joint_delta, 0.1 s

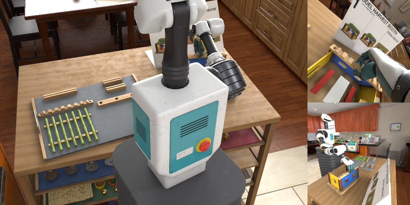R joints 40 34 62 28 -69 -2, 585 -531 157, 0 2 -100, 97 -24 0, 17, tips 16 31 125, 20 64 125, 4 61 125, -13 58 121, -27 60 110. Torso joints 455. Base. Camera -593 380 1076, 67 -37 -64, -50 -87 -2

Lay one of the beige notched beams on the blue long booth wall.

R499499499500501500514t499490500i500510500m500509500r500508500l500514500 B500500500
